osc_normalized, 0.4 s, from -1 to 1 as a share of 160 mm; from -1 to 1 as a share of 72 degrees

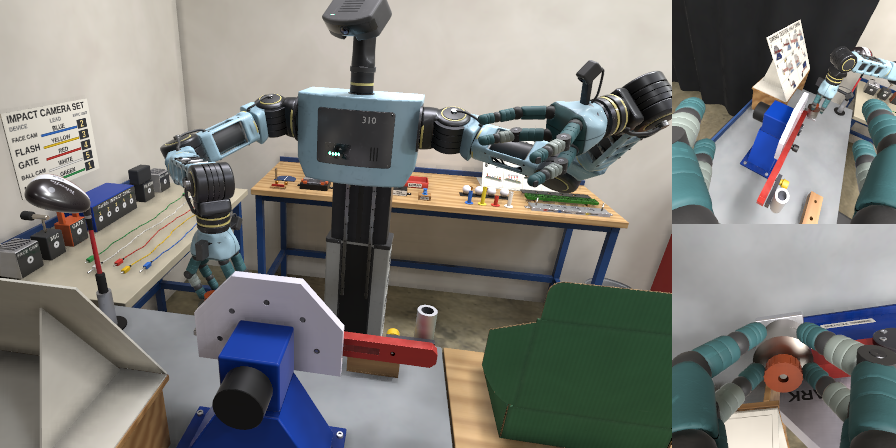R 542 -177 1052, 0 -1 -100, 7 100 -1, 21, tips 19 -20 131, 19 17 130, -19 22 131, -19 -23 131. L 542 305 1379, 39 -87 -30, -87 -45 20, 112, tips 18 66 131, 19 -66 131, -19 -66 131, -19 66 131. Base. Camera 1203 191 1513, -90 -19 -39, -22 97 4

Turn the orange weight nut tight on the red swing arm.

[0.059, -0.080, 0.012, 0.008, 0.004, 0.693, 0.38, 0.000, 0.000, 0.000, 0.000, 0.000, 0.000, 0.000, 0.004, 0.000, 0.000, 0.000, 0.000, 0.002, -0.001, -0.001, 0.000, 0.000, 0.000, -1.00, 0.000, 0.000, 0.000, 0.000, 0.000, 0.000, 0.000, 0.000, 0.000, 0.000, 0.000, 0.000, 0.000, 0.000, 0.000]
